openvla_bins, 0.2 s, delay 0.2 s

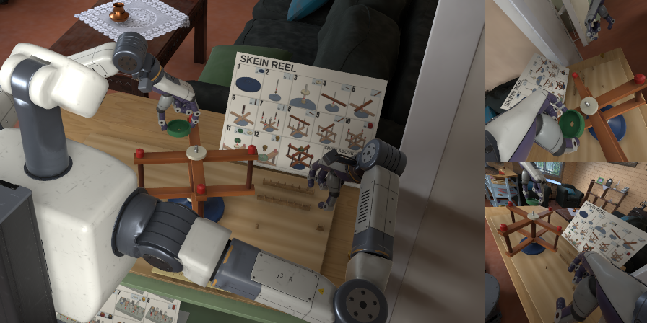R 162 79 1482, -38 76 52, -25 -63 74, 36, tips 15 12 111, 15 82 113, 6 44 75, -10 40 66, -21 40 59. L -153 -90 1602, -5 79 61, -97 12 -22, 35, tips 15 -12 124, 15 -79 126, 6 -45 63, -10 -43 56, -22 -42 51. Base. Camera 1928, 6 -77 -64

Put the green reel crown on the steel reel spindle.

128 128 128 128 128 128 96 128 128 128 128 128 128 128 128 128 128 128 128 128 128 128 134 136 127 130 127 129 53 128 128 128 128 128 128 128 128 128 128 128 128 128 128 128 128 128 128
